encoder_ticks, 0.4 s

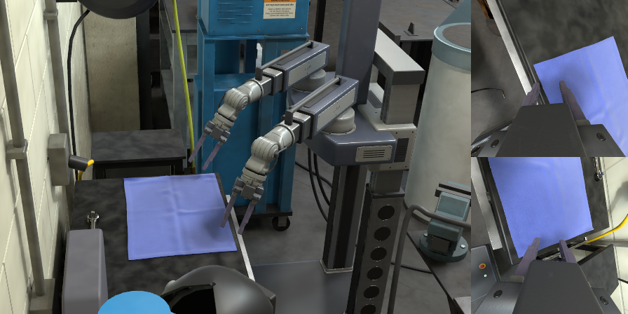R joints -45 38 49 -14 -56 -27, 521 235 61, 54 25 -80, 83 -30 46, 41. L joints 47 35 31 7 -62 28, 465 575 45, 40 28 -87, 90 -28 33, 41. Torso joints 797. Camera 748 2061 1137, -16 -85 -50, -99 17 4
1535,38,49,1886,1410,1744,41,2579,35,31,2125,1348,2365,41,797

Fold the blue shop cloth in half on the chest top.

1426,35,46,1723,1283,1727,41,2719,68,64,2404,1208,2335,41,797
